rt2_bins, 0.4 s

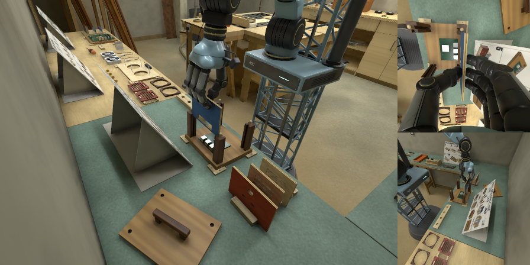R 615 203 230, 9 0 -100, 100 3 9, 1, tips 0 -13 175, 30 10 177, 0 11 178, -30 11 178. Base. Camera 949 692 554, -42 -67 -62, -85 52 2

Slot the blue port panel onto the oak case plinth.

0 128 128 114 128 128 128 255 128 128 128 128 128 128 128 128 128 128 128 128 128 128 128
